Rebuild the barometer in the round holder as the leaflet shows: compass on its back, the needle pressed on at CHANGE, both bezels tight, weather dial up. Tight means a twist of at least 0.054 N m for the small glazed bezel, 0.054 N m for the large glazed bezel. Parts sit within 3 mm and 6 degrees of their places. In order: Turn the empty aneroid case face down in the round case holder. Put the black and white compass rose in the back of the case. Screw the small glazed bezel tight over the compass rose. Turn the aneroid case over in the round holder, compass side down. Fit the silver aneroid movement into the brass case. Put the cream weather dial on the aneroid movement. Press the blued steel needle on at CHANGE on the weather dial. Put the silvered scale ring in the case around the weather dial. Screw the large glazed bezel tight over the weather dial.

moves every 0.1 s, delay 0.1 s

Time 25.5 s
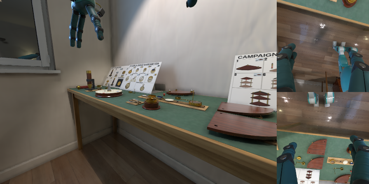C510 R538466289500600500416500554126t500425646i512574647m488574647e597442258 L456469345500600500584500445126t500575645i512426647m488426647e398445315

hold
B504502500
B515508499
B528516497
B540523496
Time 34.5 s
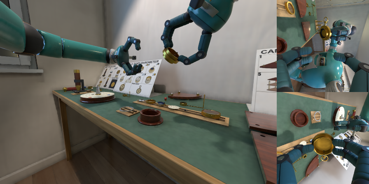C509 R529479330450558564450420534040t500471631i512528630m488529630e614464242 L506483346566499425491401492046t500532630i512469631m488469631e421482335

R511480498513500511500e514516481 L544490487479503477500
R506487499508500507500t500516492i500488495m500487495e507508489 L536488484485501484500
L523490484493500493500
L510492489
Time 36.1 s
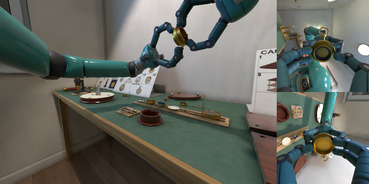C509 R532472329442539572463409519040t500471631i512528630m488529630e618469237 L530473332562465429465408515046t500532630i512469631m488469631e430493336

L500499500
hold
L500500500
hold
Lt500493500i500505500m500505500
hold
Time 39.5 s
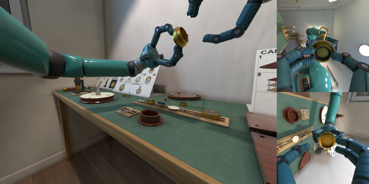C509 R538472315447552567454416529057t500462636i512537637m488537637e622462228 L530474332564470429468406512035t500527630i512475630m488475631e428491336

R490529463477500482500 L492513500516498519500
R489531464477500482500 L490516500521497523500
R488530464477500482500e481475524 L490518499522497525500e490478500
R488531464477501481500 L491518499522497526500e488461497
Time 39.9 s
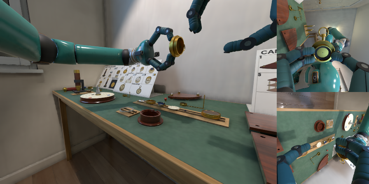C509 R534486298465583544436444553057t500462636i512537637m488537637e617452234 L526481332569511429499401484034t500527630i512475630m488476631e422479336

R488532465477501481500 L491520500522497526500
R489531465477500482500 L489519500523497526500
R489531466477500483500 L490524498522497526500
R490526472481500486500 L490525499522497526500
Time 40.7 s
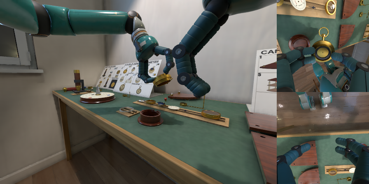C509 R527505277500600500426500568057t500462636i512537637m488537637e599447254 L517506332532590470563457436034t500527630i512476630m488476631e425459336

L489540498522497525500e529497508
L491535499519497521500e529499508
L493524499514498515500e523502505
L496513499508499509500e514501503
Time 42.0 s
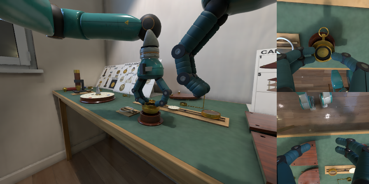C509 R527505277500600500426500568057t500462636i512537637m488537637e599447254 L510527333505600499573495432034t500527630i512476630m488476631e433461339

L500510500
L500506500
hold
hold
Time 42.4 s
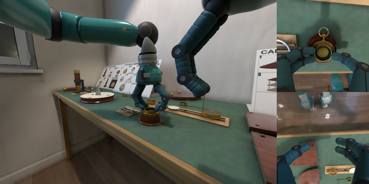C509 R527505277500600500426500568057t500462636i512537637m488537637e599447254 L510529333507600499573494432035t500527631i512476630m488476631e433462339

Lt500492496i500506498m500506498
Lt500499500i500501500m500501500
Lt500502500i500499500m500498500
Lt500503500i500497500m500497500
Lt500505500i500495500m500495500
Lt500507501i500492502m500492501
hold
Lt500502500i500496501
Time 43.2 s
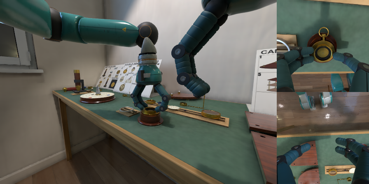C509 R527505277500600500426500568057t500462636i512537637m488537637e599447254 L510529333507600498573494432046t500533631i512470631m488470631e433462339

hold
hold
L500498500
L500495500
L501489500501500502500
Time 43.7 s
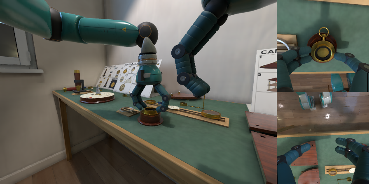C509 R527505277500600500426500568057t500462636i512537637m488537637e599447254 L510529333507600498573494432050t500534631i512467632m488467632e432462339

L501483500501500504500
L501482500501500505500
L500486500501500504500
L500492500500500503500
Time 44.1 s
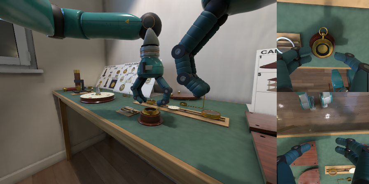C509 R527505277500600500426500568057t500462636i512537637m488537637e599447254 L510522333502600500573499432050t500534631i512467632m488467632e436459339

hold
L500499500
hold
hold
L500500506500495500500t500491499i500508499m500509499
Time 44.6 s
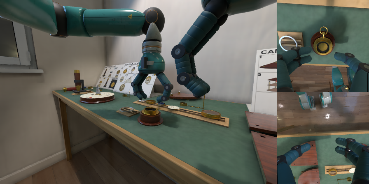C509 R527505277500600500426500568057t500462636i512537637m488537637e599447254 L510521333500600500573500432050t500534631i512467632m488467632e436459339

L499500515500488500500t500488499i500512499m500512499
L498499527500479500500
L498499537501470500500t500488499i500513499m500513499e499497499
L498500543501465500500t500501499i500501499m500501499
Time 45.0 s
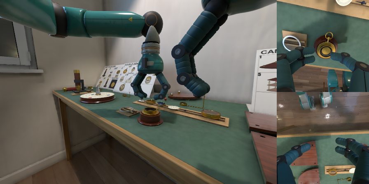C509 R527505277500600501426500568057t500462636i512537637m488537637e599447254 L510520342500600499587500451028t500523630i512478631m488478631e436458339

L497501545501463500500t500500499i500501499m500501499
L497503546500462500500t500501500i500504500m500504500
L497505547500461500500t500497500i500505500m500504500
L497509547501461500500t500495500m500504500
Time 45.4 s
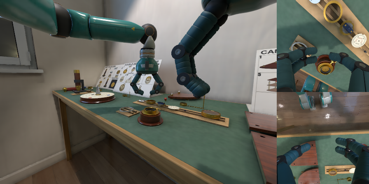C509 R527505277500600501426500568057t500462636i512537637m488537637e599447254 L509521361500600499600500505022t500521629i512482630m488482630e439460340

L497512546501462500500t500495500i500502500m500503500
L498513544501464500500t500496500
L498513540501467501500t500500499i500502500m500501500
L498510530501475501500t500499500i500501500
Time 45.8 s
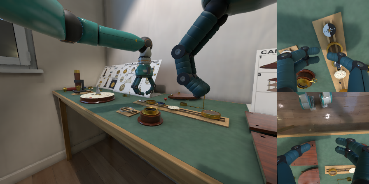C509 R527505277500600501426500568057t500462636i512537637m488537637e599447254 L508526381500600499582500557014t500516630i512485630m488486630e447464341

L499507519501484500500t500499500m500501500
L500503509501493499500m500500501
hold
hold
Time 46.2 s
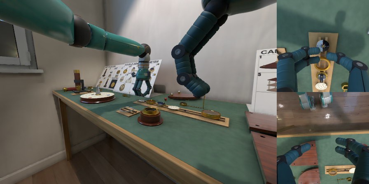C509 R527505277500600500426500568057t500462636i512537637m488537637e599447254 L507529388500600500569500573012t500515629i512486630m488486631e449466341

hold
L500504500
L499509500500499500500e500499500
L499513500e502502501
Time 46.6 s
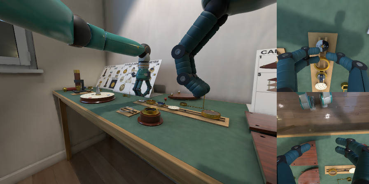C509 R527505277500600500426500568057t500462636i512537637m488537637e599447254 L507530388500600500569500573012t500515629i512486630m488486631e449466341

L499513501
L500511500
L500508500
hold
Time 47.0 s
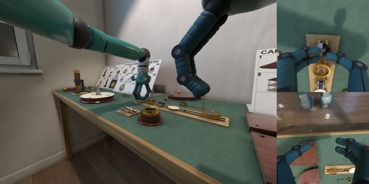C509 R527505277500600500426500568057t500462636i512537637m488537637e599447254 L507535388500600500568500573012t500515629i512486630m488486631e450468341

hold
hold
Lt500495500i500505500m500505500
hold
Li500505500m500505500
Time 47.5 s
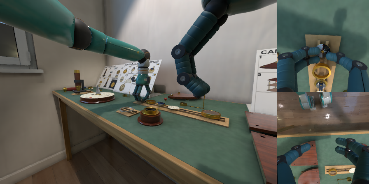C509 R527505277500600501426500568057t500462636i512537637m488537637e599447254 L507535388500600500568500573008t500513629i512488630m488488631e450468341

Lt500496500i500505500m500505500
Li500505500m500505500
Lt500497500i500499500
Lt500500499i500501499m500500499
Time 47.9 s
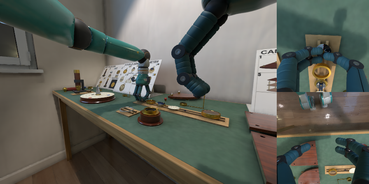C509 R527505277500600501426500568057t500462636i512537637m488537637e599447254 L507535388500600500568500573000t500509630i512492631m488494631e450468341

L500499500t500498498i500503498m500501498
L500494500
L500487498500504500500
L500480493500510500500m500501500
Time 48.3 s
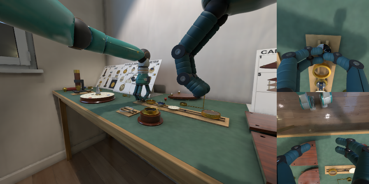C509 R527505277500600500426500568057t500462636i512537637m488537637e599447254 L507533388500600500569500573000t500509629i512492631m488495629e449467341

L501480488500520500500
L501485482500531500500
L501491478500537500500
L501494477500539500500
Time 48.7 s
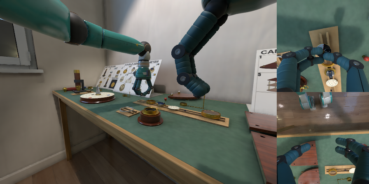C509 R527505277500600500426500568057t500462636i512537637m488537637e599447254 L507526382500600500590500544000t500509629i512492631m488496629e444463341

L501495477499539500500
L501495477499539500500
L501495477500539500500
L501496476500539500500e491494498
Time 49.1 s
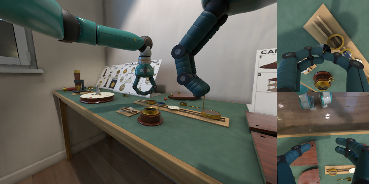C509 R527505277500600500426500568057t500462636i512537637m488537637e599447254 L507524372500600500599500487000t500509629i512492631m488496629e440462340

L501496476499539500500
L501496477499539500500
L501498477499539500500
L501499477500539500500
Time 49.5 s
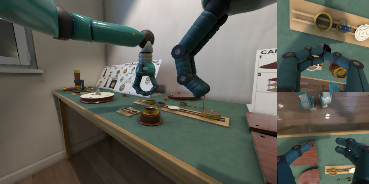C509 R527505277500600500426500568057t500462636i512537637m488537637e599447254 L508522362500600500576500434000t500509629i512492631m488496629e437461339

L501499477500539500500
L501499477499539500500
L501500477499539500500e498496500
L501501477500539500500
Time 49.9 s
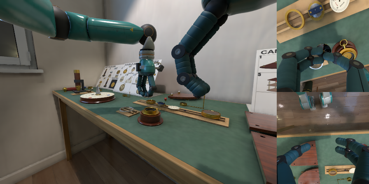C509 R527505277500600500426500568057t500462636i512537637m488537637e599447254 L508522352500600500527500404000t500509629i512492631m488496629e435460339

L501501477500540500500
L501502477499539500500
L501502477499538500500
L501501478500537500500
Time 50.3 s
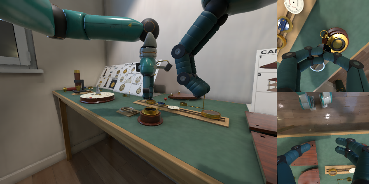C509 R527505277500600500426500568057t500462636i512537637m488537637e599447254 L509523341500600500469500405000t500509629i512492631m488496629e435461339

L501501482500531500500
L501501488499521500500
L501501493499511500500
L500500497500505500500
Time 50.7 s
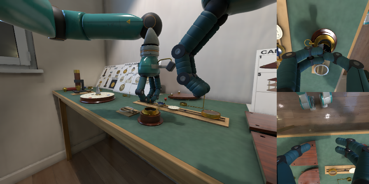C509 R527505277500600500426500568057t500462636i512537637m488537637e599447254 L509523335500600500434500424000t500509629i512492631m488496629e435461339

L500500499500501500500
hold
hold
L500507501e501499500
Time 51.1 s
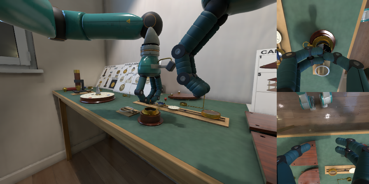C509 R527505277500600500426500568057t500462636i512537637m488537637e599447254 L509523334500600500433500426000t500509629i512492631m488496629e435461339

L500513501
L500513501
L500510500
L500505500
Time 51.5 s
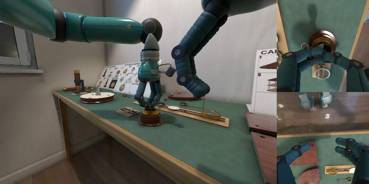C509 R527505277500600500426500568057t500462636i512537637m488537637e599447254 L509528334500600500433500426000t500509629i512492631m488496629e435463339

L500502500
hold
hold
Lt500499499i500502499
Lt500501500i500501500
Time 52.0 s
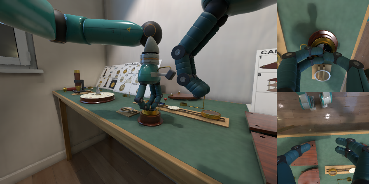C509 R527505277500600500426500568057t500462636i512537637m488537637e599447254 L509529335500600500433500426000t500509629i512492631m488496629e435463339

Lt500502500i500498500m500498500
Lt500503500i500497500m500497500
Lt500504500i500495500m500493500
Lm500493501
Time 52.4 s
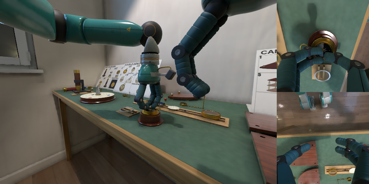C509 R527505277500600500426500568057t500462636i512537637m488537637e599447254 L509529334500600500433500426004t500512629i512490630m488493629e435463339

hold
Lm500497501
L500498500
L500495500
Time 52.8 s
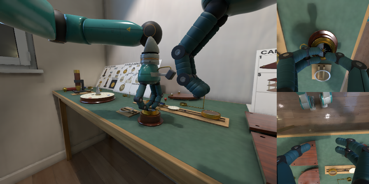C509 R527505277500600500426500568057t500462636i512537637m488537637e599447254 L509529334500600500433500426009t500514629i512487631m488488630e435463339

L500490500
L500485500
L500483500
L500487500
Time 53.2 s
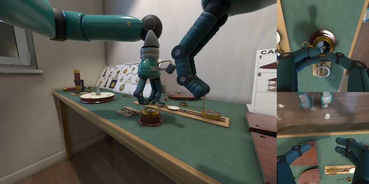C509 R527505277500600500426500568057t500462636i512537637m488537637e599447254 L509523334500600500433500426009t500514629i512487631m488488630e435461339

L500492500
hold
hold
hold
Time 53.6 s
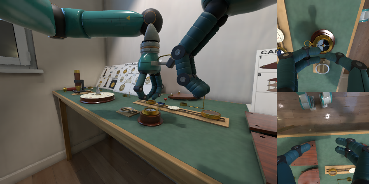C509 R527505277500600500426500568057t500462636i512537637m488537637e599447254 L509521334500600500433500426010t500514629i512487631m488487630e435460339

Lt500503503i500497503m500497503
Lt500515513i500485512m500485512
Lt500534518i500463518m500463518
Lt500549514i500450514m500450514
Lt500545504i500455504m500455504
Lt500529498
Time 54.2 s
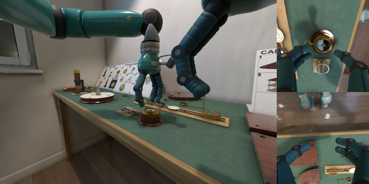C509 R527505277500600500426500568057t500462636i512537637m488537637e599447254 L509521334500600500433500426092t500554649i512445650m488446650e435460339

Lt500514497i500488497m500487497
hold
hold
L501499503500494500500t500495500i500503500m500504500
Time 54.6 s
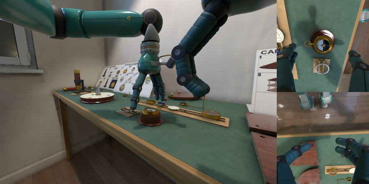C509 R527505277500600500426500568057t500462636i512537637m488537637e599447254 L509521334500600500433500426126t500575646i512427647m488426647e435460339

L501499507500487500500t500488500i500511500m500512500
L502499511500478500500t500488500i500511500m500512500
L503498515500469500500t500490499i500510499m500511499
L503498518500463500500t500493499i500510499m500511499e504498501
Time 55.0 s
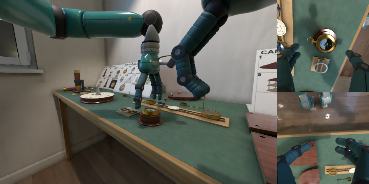C509 R527505277500600500426500568057t500462636i512537637m488537637e599447254 L510520338500600500453500412108t500563646i512438647m488438647e436460339

L503498519501461500500t500494500i500511500m500512500e504497501
L504499519501461500500t500495500i500512500m500513500e505497501
L504499520500460500500t500494500i500512500m500513500
L503499520500460500500t500492500i500511500m500512500
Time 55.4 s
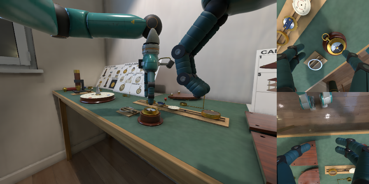C509 R527505277500600501426500568057t500462636i512537637m488537637e599446254 L511520346500600500509500400087t500556646i512451647m488453646e438459339

L503500520500460500500t500492500i500510500m500505500
L503500519501460500500t500491500i500505500m500505500
L503500519501460501500t500491500i500504500
L503501519500461501500t500491500e507499501
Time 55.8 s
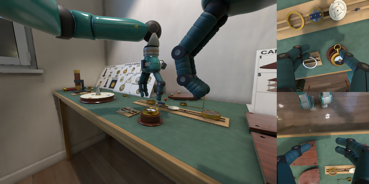C509 R527505277500600500426500568057t500462636i512537637m488537637e599447254 L513520355500600500564500423068t500546646i512461647m488461646e441460340

L504502520500460500500t500499500i500504500m500504500e509498501
L504502520501460500500t500498500i500501500m500501500
L504502519501460500500t500497500i500502500m500502500
L503504519500461500500t500492499i500505499m500505499
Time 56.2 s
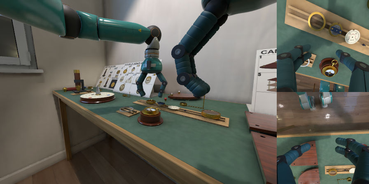C509 R527505277500600501426500568057t500462636i512537637m488537637e599447254 L514520363500600500596500472061t500541646i512463647m488464646e445460340

L503505519500460500500t500499500i500501500m500501500
L503505519501460500500t500500501i500498500m500498500
L504505519501461500500t500502500
L503505519501462500500i500498500
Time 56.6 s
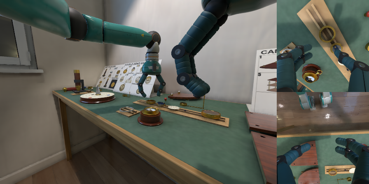C509 R527505277500600501426500568057t500462636i512537637m488537637e599447254 L516522371500600500595500531057t500538646i512464647m488465646e449462341

L503505517500464500500
L502504513500473500500
L502502508500483500500e507498500
L501501504501492500500
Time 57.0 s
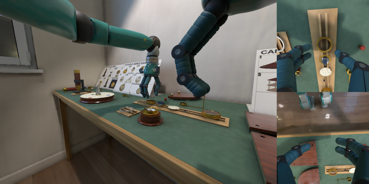C509 R527505277500600500426500568057t500462636i512537637m488537637e599447254 L517524378500600499571500570058t500538645i512463647m488464646e453462341

hold
hold
L499500500500500500500
hold
L500505501
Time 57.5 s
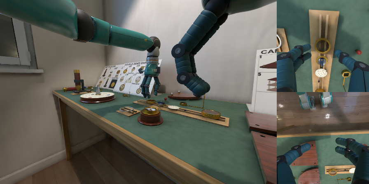C509 R527505277500600501426500568057t500462636i512537637m488537637e599446254 L517524379500600500568500573058t500538645i512463647m488464646e453462341

L499510501
L499514501
L499514501
L500512501
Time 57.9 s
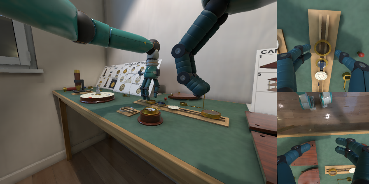C509 R527505277500600500426500568057t500462636i512537637m488537637e599446254 L517528379500600500568500573058t500538645i512463647m488464646e453464341

L500508500
L500504500
hold
L500500500
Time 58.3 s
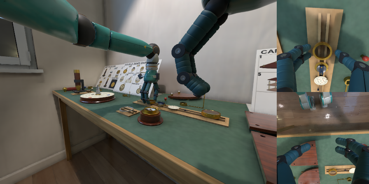C509 R527505277500600500426500568057t500462636i512537637m488537637e599446254 L517531379500600500568500573058t500538645i512463647m488464646e453465341

hold
Lt500496500i500504500m500504500
Lt500495500i500505500m500505500
Li500505500
Lt500495500i500505500m500505500
Lt500495500i500505500m500504500
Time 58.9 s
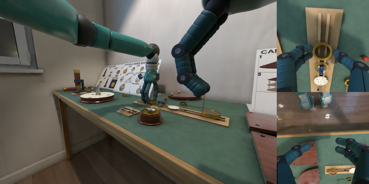C509 R527505277500600500426500568057t500462636i512537637m488537637e599446254 L517531379500600500568500573049t500534645i512468647m488468646e453465341

Li500505500m500504500
Lt500501500i500505500m500501500
Lt500497500i500503500m500502500
Lt500492498i500505498m500505499
Lt500487497i500507498m500508498
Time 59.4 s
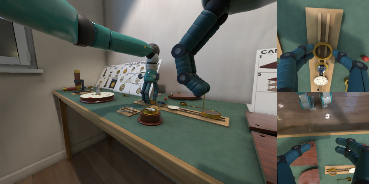C509 R527505277500600500426500568057t500462636i512537637m488537637e599446254 L517531379500600500568500573044t500532646i512471647m488471646e453465341

hold
Li500508498m500508498
hold
hold
L500494500m500508499
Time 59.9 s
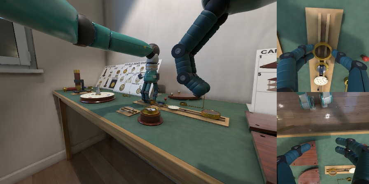C509 R527505277500600500426500568057t500462636i512537637m488537637e599446254 L517531379500600500568500573042t500530645i512471646m488471646e453465341

L500486498500498500500
L499479491500489500500
L497478482500479500500
L496481472500468500500
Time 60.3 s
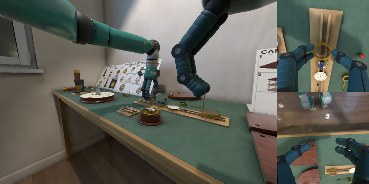C509 R527505277500600500426500568057t500462636i512537637m488537637e599446254 L516525376500600500560500580042t500530645i512471646m488471646e450461341

L495487466500459501500
L494492463499456501500
L494493462499455500500e483488496
L495495462500455500500
